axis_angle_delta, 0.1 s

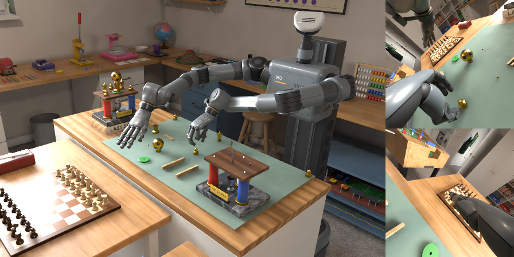R 735 -319 121, 0 0 -100, 97 25 0, 29, tips 59 103 74, 33 143 96, 6 153 101, -22 144 97. L 484 -232 81, 1 1 -100, -99 13 -1, 40, tips 17 -18 124, 26 -75 124, 6 -75 124, -13 -40 67. Base. Camera 1521 832 799, -63 -66 -40, -73 68 2

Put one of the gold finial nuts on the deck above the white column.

right position: 0.0 0.0 0.0; gripper: 2.8; thumb: 0.0 0.0 0.0; index: 0.0 0.0 0.0; ring: 0.0 0.0 0.0
left position: -0.1 -0.4 -0.6; rotation: -0.47 -0.53 -0.70 1.2; gripper: 4.0; thumb: 0.0 0.1 0.0; index: 0.0 0.1 0.0; middle: 0.0 0.0 0.0; ring: 0.0 0.0 -0.1
base: 0.0 0.0 0.0
